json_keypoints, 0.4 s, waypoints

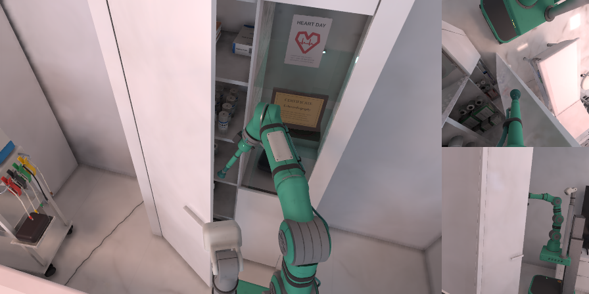R 405 296 1087, -14 41 -90, -92 27 27, 40. Camera -278 129 1995, 66 17 -73, 27 -96 3
{"arm": {"points": [422.1, 246.9, 1195.2, 432.4, 287.5, 1078.8, 377.1, 304.0, 1095.1]}}

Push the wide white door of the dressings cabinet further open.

{"arm": {"points": [422.1, 291.3, 1211.3, 429.9, 344.7, 1100.0, 371.6, 348.3, 1113.8]}}
